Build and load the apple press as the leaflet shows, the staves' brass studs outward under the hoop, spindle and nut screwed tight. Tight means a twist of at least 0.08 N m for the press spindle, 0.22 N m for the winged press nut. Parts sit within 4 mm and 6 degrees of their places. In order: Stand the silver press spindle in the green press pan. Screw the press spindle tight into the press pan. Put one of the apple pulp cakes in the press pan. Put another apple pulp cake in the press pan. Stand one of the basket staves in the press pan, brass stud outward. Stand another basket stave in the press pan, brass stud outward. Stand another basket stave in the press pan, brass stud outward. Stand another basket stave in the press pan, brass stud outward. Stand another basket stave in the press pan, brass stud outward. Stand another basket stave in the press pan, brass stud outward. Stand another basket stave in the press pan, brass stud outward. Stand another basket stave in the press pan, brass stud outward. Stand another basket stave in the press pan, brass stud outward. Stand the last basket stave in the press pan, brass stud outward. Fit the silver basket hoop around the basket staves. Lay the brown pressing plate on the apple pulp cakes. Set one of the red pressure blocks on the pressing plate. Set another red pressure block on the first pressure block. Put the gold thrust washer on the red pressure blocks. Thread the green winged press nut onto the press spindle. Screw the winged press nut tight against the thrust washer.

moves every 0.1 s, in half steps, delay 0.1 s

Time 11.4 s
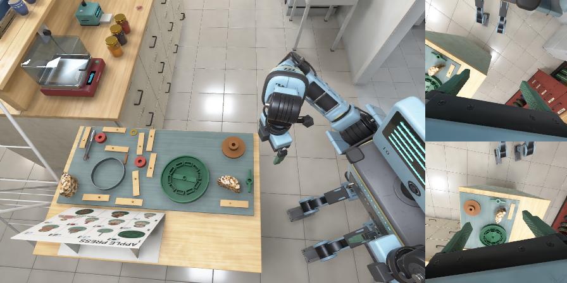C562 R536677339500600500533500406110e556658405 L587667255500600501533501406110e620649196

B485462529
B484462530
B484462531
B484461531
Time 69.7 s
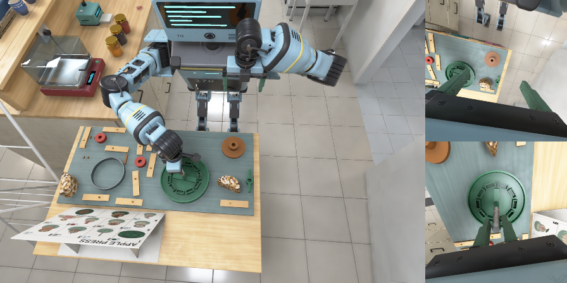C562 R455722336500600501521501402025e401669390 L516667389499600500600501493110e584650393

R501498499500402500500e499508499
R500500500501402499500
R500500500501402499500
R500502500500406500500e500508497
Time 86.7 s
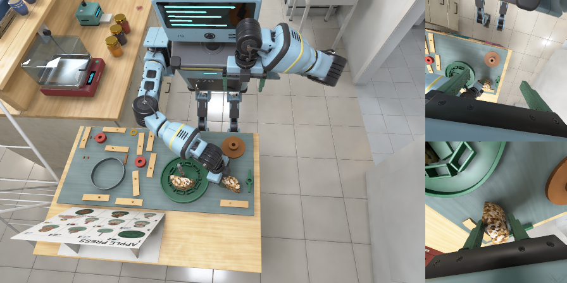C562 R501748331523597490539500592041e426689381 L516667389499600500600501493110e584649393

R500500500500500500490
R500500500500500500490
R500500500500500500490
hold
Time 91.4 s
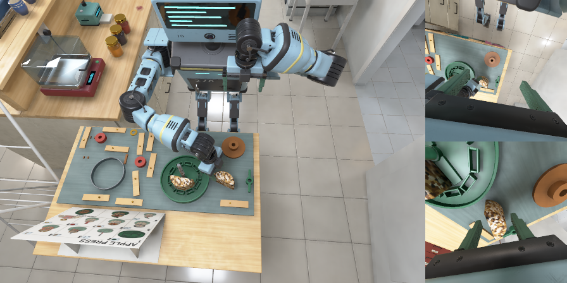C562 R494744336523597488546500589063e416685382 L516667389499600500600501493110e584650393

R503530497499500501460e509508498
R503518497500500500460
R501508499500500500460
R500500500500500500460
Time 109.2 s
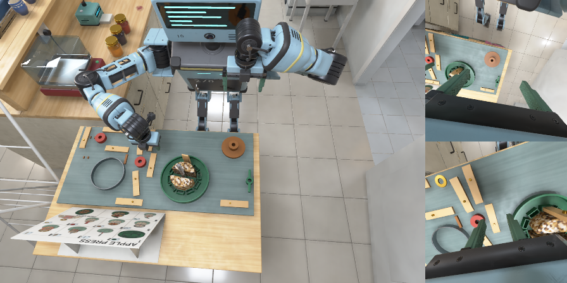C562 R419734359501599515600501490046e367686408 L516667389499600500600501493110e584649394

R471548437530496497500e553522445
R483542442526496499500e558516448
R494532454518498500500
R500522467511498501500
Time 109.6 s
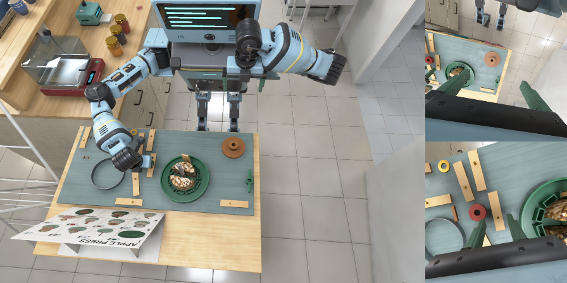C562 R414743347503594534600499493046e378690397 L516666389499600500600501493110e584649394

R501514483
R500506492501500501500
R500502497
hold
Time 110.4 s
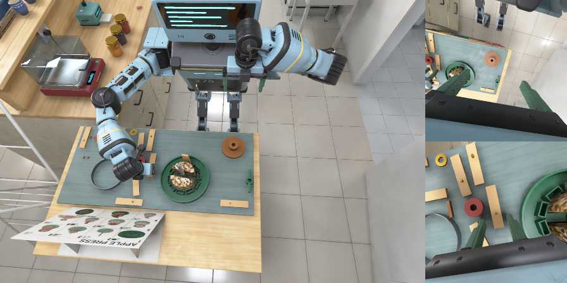C562 R415750346502593537600500493046e381693395 L516667389499600500600501493110e584649394

R501540510
R501534510
R501530507499500501460
R500518503499500501460
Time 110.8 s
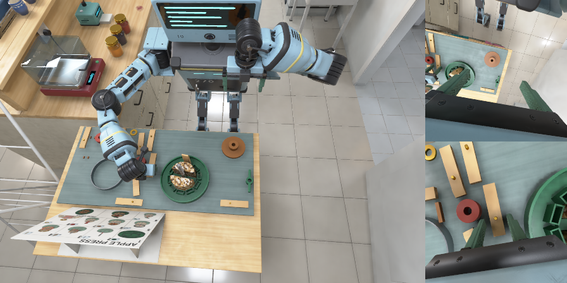C562 R415757347503593536600500493039e379697396 L516667389499600500600501493110e584649394

R500506503500500500461
hold
hold
hold
R500478500499498499500
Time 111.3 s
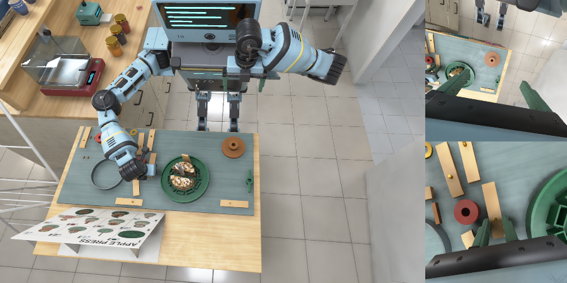C562 R415758348503593536600500493027e379697397 L516667389499600500600501493110e584649394

R500458497495494494500e490476506
R506454492481480479500e470476524
R513464488468464464500e455490537
R518464481460456458500
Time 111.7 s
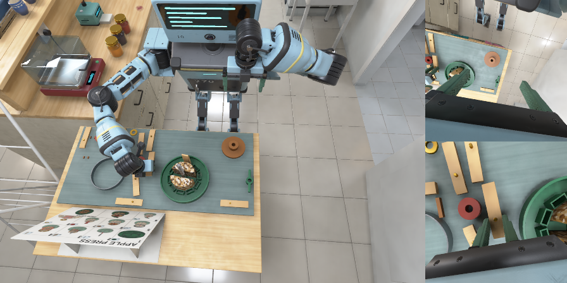C562 R416748346515597521597482514027e373694401 L516666389499600500600501493110e584649394

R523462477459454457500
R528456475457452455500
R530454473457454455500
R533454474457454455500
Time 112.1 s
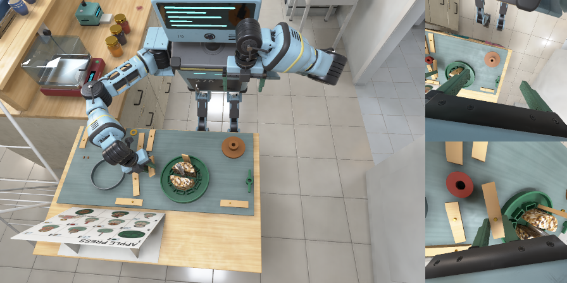C562 R423739340543590500575464555027e366696409 L516667389499600500600501493110e584649394

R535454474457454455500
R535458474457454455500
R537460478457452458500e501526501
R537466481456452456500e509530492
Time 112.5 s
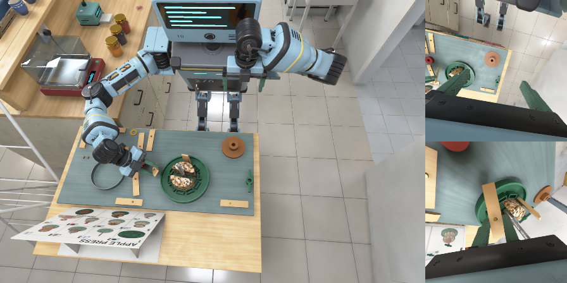C562 R430729335571570495537469587028e365702410 L516667389499600500600501493110e584649394

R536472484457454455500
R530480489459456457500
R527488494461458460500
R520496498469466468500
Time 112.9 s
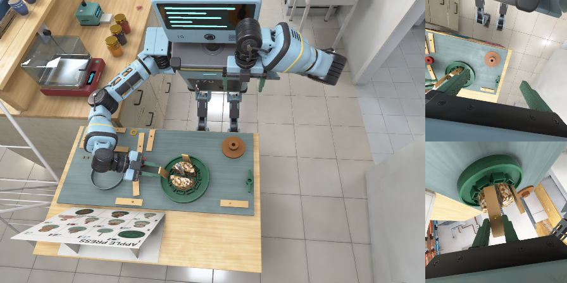C562 R437726333589545504500491600027e370711406 L516667389499600500600501493110e584649394

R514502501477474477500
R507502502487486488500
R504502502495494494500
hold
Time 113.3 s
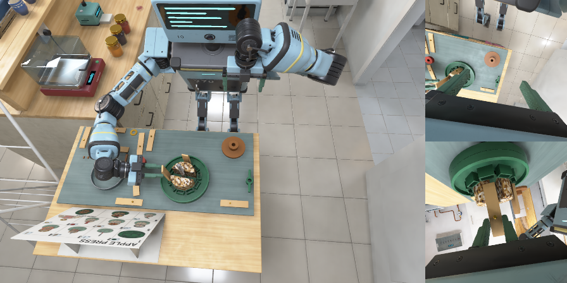C562 R438726333592538509490500600027e373715404 L516667389499600500600501493110e584649394

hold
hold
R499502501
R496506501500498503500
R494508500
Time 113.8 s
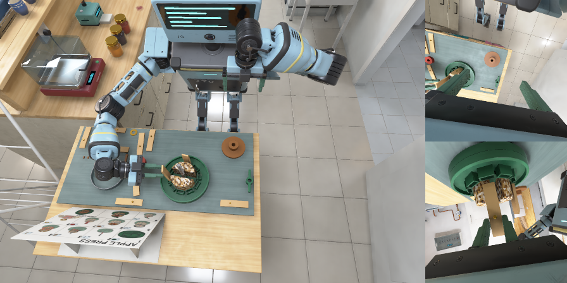C562 R437727334592539510489500599027e373715404 L516667389499600500600501493110e584649394

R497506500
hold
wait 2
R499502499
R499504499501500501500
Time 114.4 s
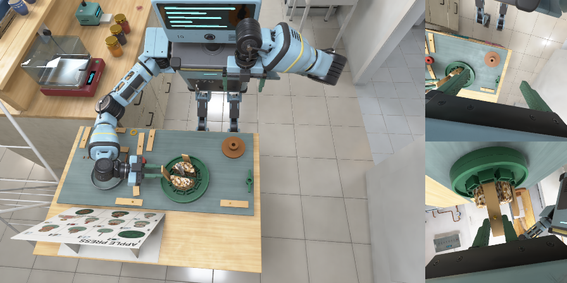C562 R437728333592539510489500599027e374715404 L516667389499600500600501493110e584649394

R500508500
R500508500
R500510500
R500512500
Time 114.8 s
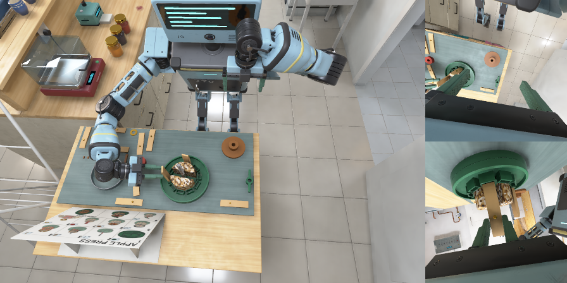C562 R437729333592539510489500599027e374715404 L516667389499600500600501493110e584649394

R500516500
R500520500
R501524501
R501500499500500503500
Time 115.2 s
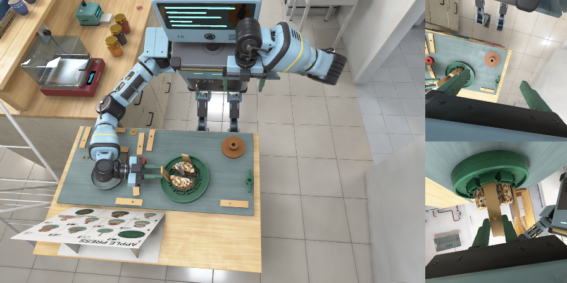C562 R437729333592537509490500599027e374716404 L516667389499600500600501493110e584649394

R501498499
hold
R501500501
hold
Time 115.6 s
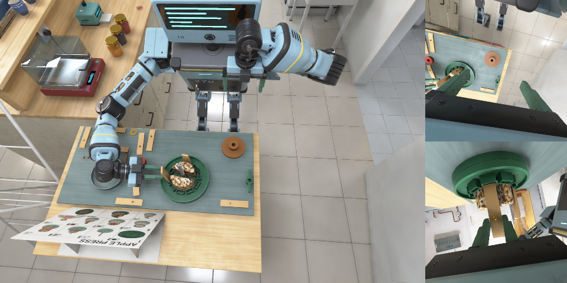C562 R437729333592539510489500599027e374716404 L516667389499600500600501493110e584649394

hold
R500496500501500501500
R501492501
R501492501
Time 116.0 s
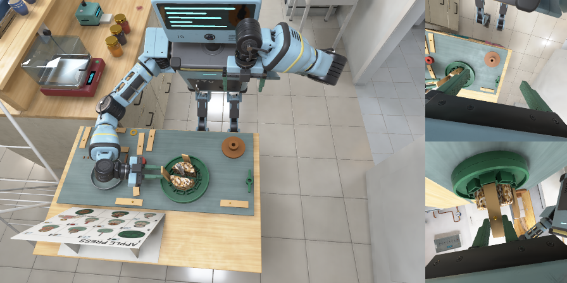C562 R437729333591539510490500599027e374715404 L516667389499600500600501493110e584649394

R500494500
hold
hold
hold
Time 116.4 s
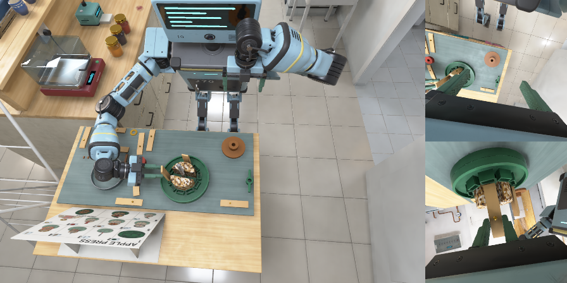C562 R437728333591539510490500599027e374715404 L516667389499600500600501493110e584649394

R500502500499498501500
R503506500497498505500
R503508500
R501510501
R500512500
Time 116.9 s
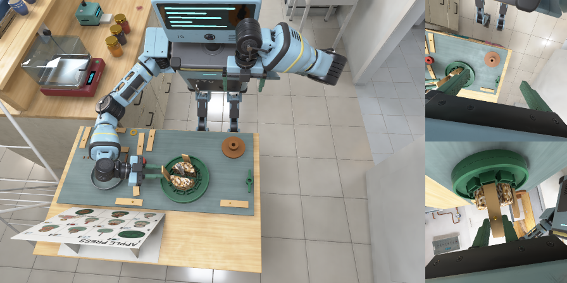C562 R437729333590542510489501599027e374715404 L516667389499600500600501493110e584649394

R500510500
R500510500
R500508500
R500510500
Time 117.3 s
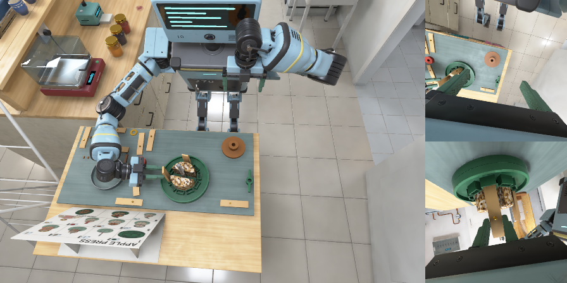C562 R437731333590542510489501599027e374716404 L516667389499600500600501493110e584649394

R500510500
R500510500
R501510499
R500510500
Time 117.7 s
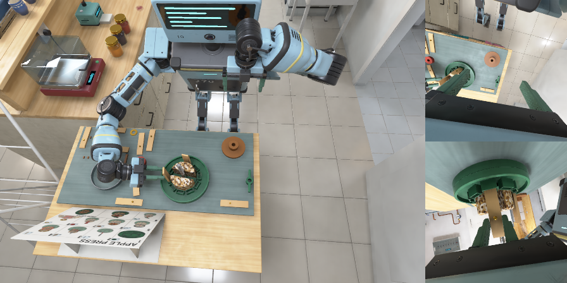C562 R437734333590542510489501599027e374717404 L516667389499600500600501493110e584649394

R500510500
hold
R500502500
hold
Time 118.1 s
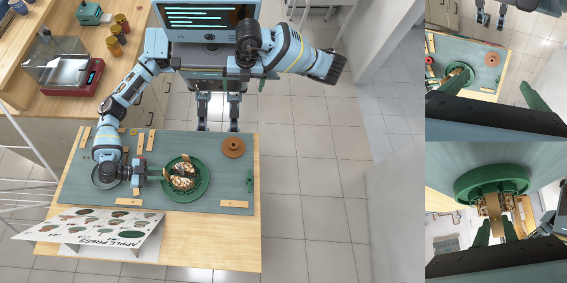C562 R437735333590541510489501599027e375718404 L516667389499600500600501493110e584649394

hold
R500502500499500501514
R500502500499500501507
hold
R500500500
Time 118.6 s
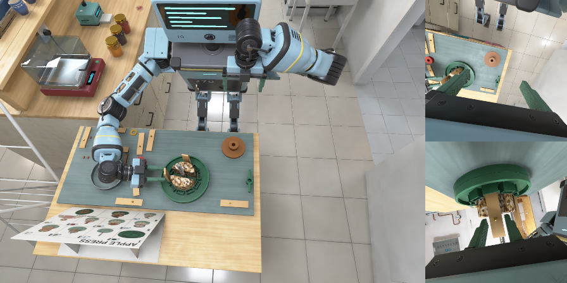C562 R437735333590542510489501599034e375718404 L516667389499600500600501493110e584649394

R497492500
R489476499
R483460499505502503500
R482450500514504509500e493460495
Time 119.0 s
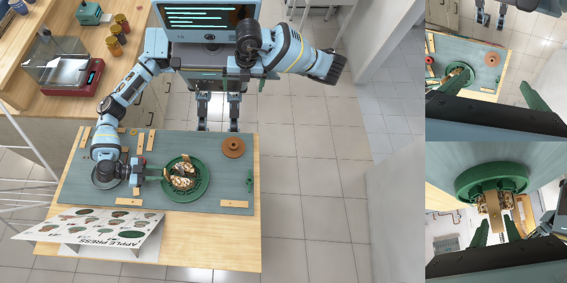C562 R435730333590543510489500599034e374715404 L516667389499600500600501493110e584649394

R473442506524508518500e489444497
R455430516537516529500
R432430529545520535500
R413438540545522538500
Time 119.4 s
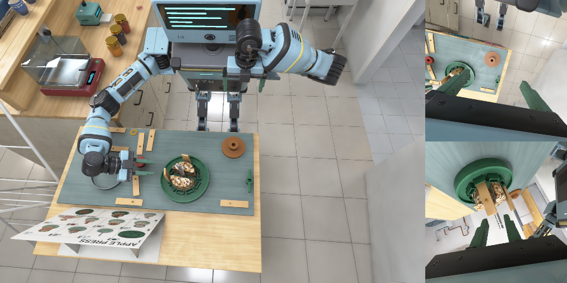C562 R426716337582556513502474596034e370702404 L516667389499600500600501493110e584649394

R398456545542522538512
R392470548539522535500e473456532
R389482550534522532500e470462535
R389492550529522530500e471470534
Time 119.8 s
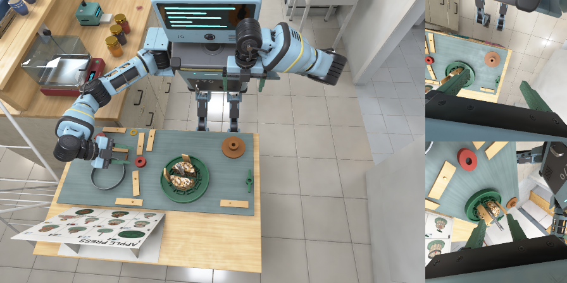C562 R400708349566573519531450581046e364692411 L516667389499600500600501493110e584649394

R400498547525520528500e475478535
R413502540523518525500e480468531
R422508535520516522500e481458533
R424508535516514521500e484456533 Le500498500
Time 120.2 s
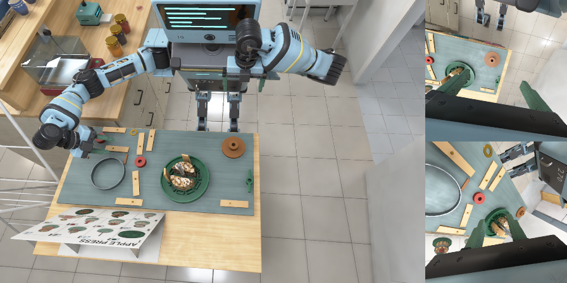C562 R383709356556579523549446568046e359685418 L516667389499600500600501493110e584649394

R419512538516516524500e488458535
R411518542517520525500e488460532
R403524544520522528500e491470532
R395530548519524531500e490480528
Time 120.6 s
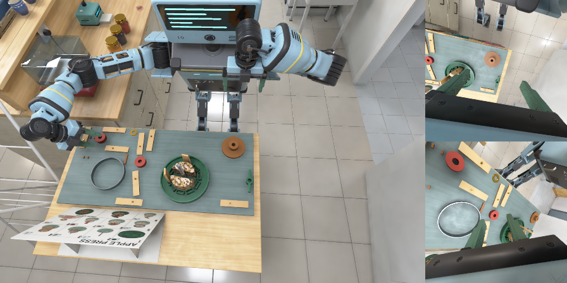C562 R361713367543586527571450550046e356677425 L516666389499600500600501493110e584649394

R394542549519528534500e487494528
R394548549519530537500e487504528
R398556548519530539500e486514523
R404566546518532541500e485520519
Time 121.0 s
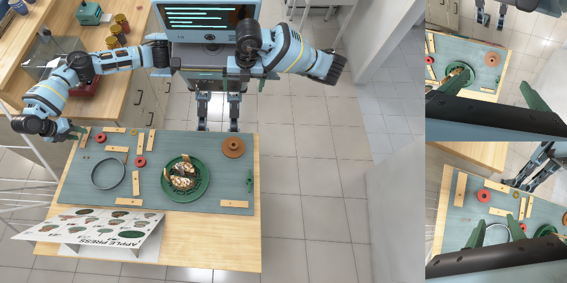C562 R338724378525591532591466524046e354678431 L516667389499600500600501493110e584649394

R417576536515534543500e486524520
R435582529513536545500e486530518
R454576520511530539500
R474562510507522529500
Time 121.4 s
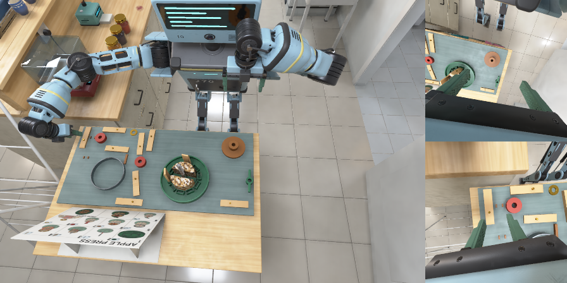C562 R326739383508593536600491501046e351683434 L516666389499600500600501493110e584649394

R490542504503514519500
R496520501501508510500
hold
R500502500
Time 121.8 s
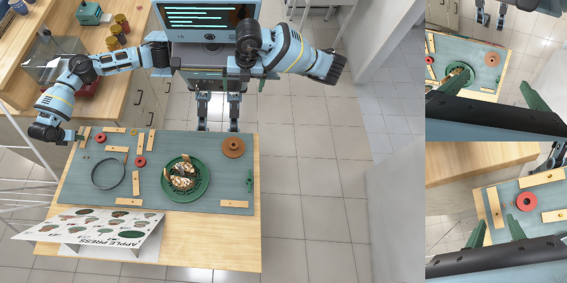C562 R324745384502593537600501493046e351685435 L516667389499600500600501493110e584649394

hold
hold
hold
R500520503
R500540506
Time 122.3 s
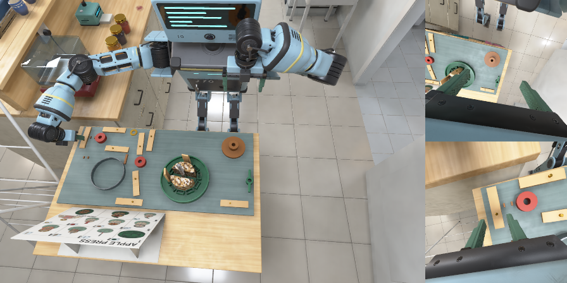C562 R324745383502593537600500493046e350686435 L516667389499600500600501493110e584649394

R500546508
R501542507
R501536507
R501530507501500499460
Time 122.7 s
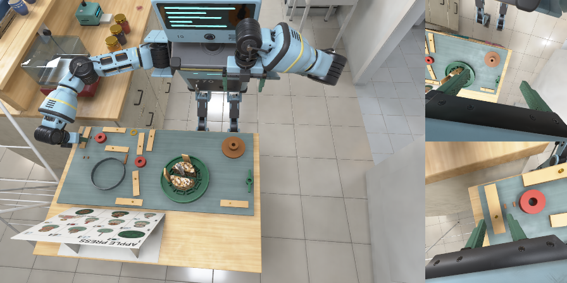C562 R324756385502593537600500493046e350689435 L516667389499600500600501493110e584649394

R500518503499500499460
R500506500499500499460
R500500500500500500468
hold
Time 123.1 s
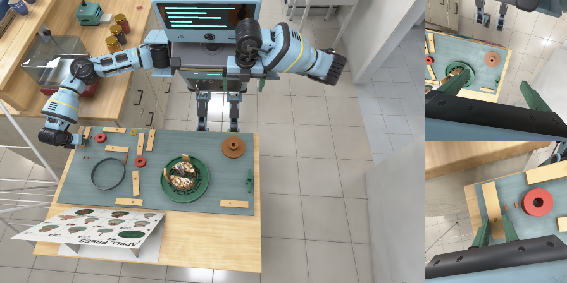C562 R324758386503593537600500493027e350690435 L516667389499600500600501493110e584649394

hold
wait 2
R500476497
R501450489499500499500
R509438462495496494500
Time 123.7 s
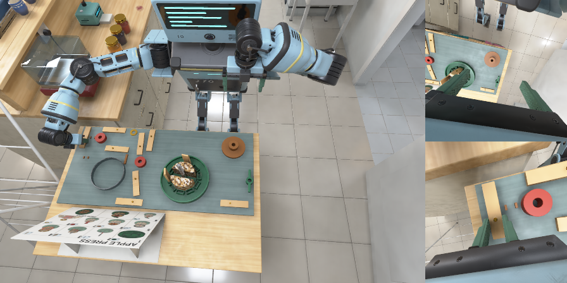C562 R324755385503593537600500493027e350688435 L516667389499600500600501493110e584649394

R525436435492492488500
R553438421490490485500
R578446422487488482500
R597452432483488481500
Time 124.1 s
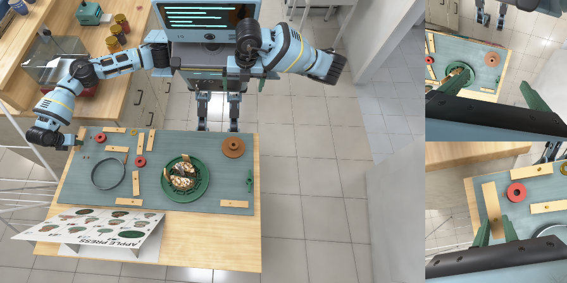C562 R335740369511595530599488501027e355684426 L516667388499600500600501493110e584649394

R607458440481486479500e509484489
R611464444480486478500e509480495
R615468446479486476500
R618470451476484476500
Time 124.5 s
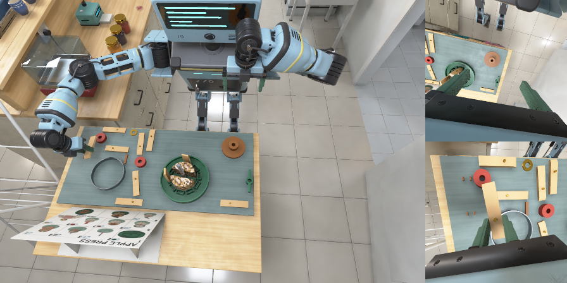C562 R359732357523596517595474515027e357681424 L516667389499600500600501493110e584649394

R621474456475482474500
R624478459472482474500e501498499
R624480462469482474500
R627482465465480472500
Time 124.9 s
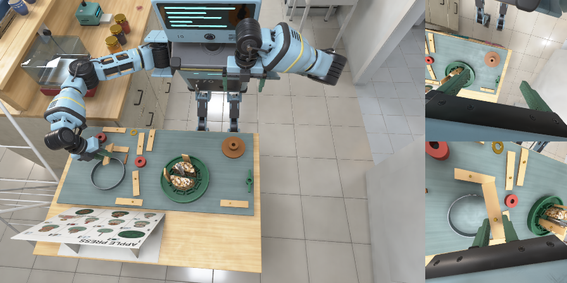C562 R386726347539592502586463535027e357681423 L516667389499600500600501493110e584649394

R629484468459480472500
R629490473453478472500e493516507
R629492479449476470500e491516511
R625496487442476468500
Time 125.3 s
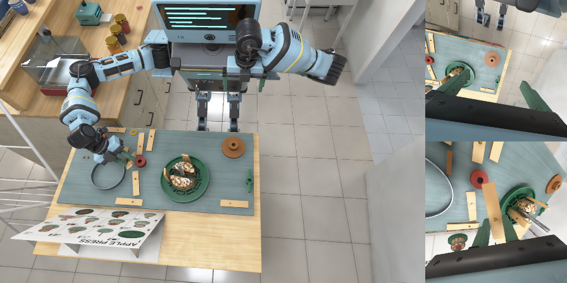C562 R414724341558580482570463561027e356684424 L516667389499600500600501493110e584649394

R618502494435476469500
R598508504432480472500
R577510511435484475500
R550512514446488479500
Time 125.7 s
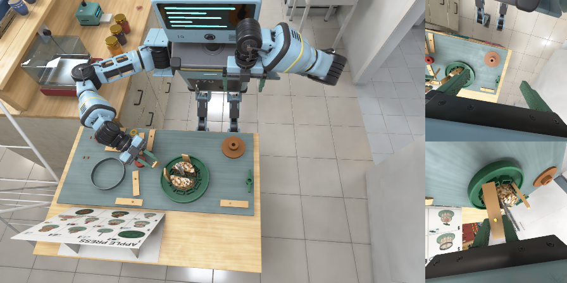C562 R436725341576552460553486584027e353694428 L516667389499600500600501493110e584649394

R529510514460492485500
R514508509476498492500
R505504503489500497500
R501502501
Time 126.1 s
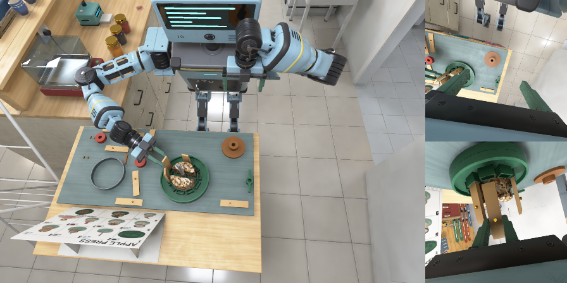C562 R440726343580538454550500587027e351700431 L516667389499600500600501493110e584649394

Re500492500
hold
hold
R503508500
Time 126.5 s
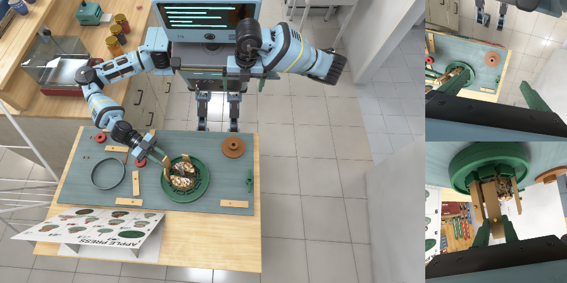C562 R440726343580537454550500587027e351699432 L516667389499600500600501493110e584649394

R507510499
R506512500
R503510500
hold
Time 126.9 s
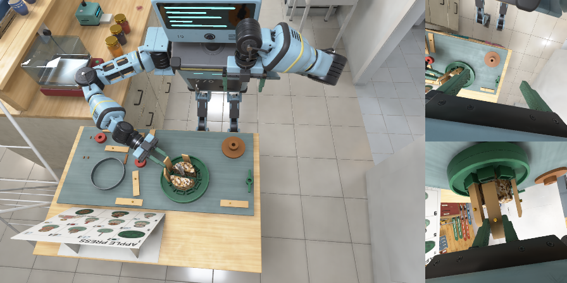C562 R441729343580537454550500587027e352700431 L516667389499600500600501493110e584649394

hold
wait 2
R500502500
R500506500
R500508500
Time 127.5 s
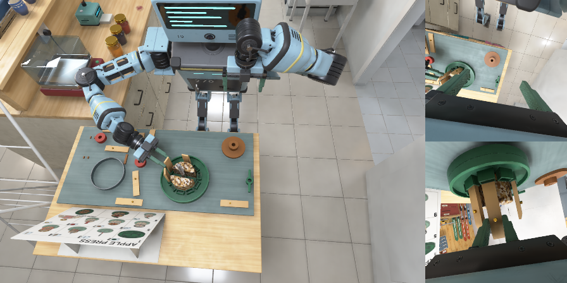C562 R441729343580537454550500587027e352700431 L516667389499600500600501493110e584649394

R500510500
R500510500
R500510500
R500510500
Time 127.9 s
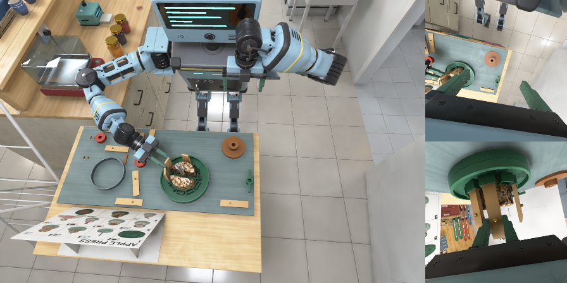C562 R441731343580537454550500587027e352701431 L516667389499600500600501493110e584649394

R500510500
R500510500
R500510500
R500508500
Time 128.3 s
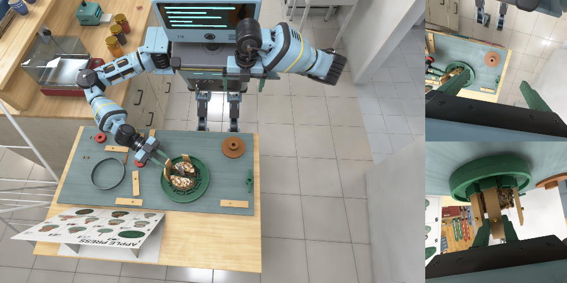C562 R441734343580537454550500587027e352702431 L516667389499600500600501493110e584649394

R500508500
R500510500
R500508500
hold
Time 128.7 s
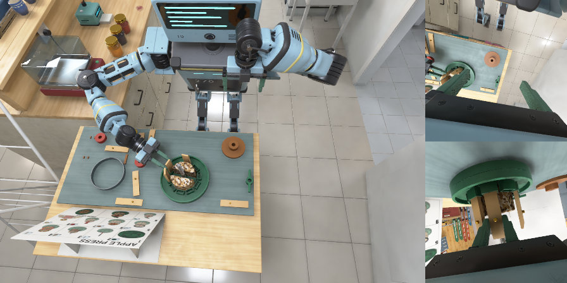C562 R441735343580537454550500587027e352703430 L516667389499600500600501493110e584649394

R500502500
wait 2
R500502500500500500515
R500502500500500500507
hold
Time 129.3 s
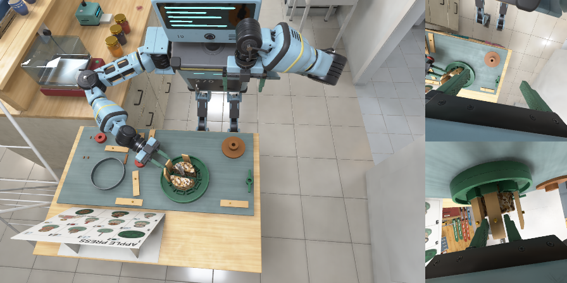C562 R441736343580537454550500587034e352703431 L516667389499600500600501493110e584649394

hold
R497490503
R490474506
R484460509498498507500
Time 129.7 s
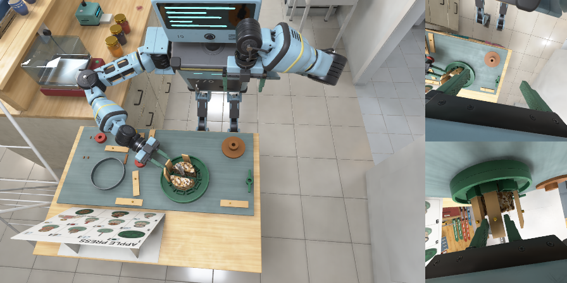C562 R440732344580538454550501587034e351702432 L516667389499600500600501493110e584649394

R485450508493494517500
R491432505487486528500e499454499
R494410503482482537500e506442486
R497400500480478544500
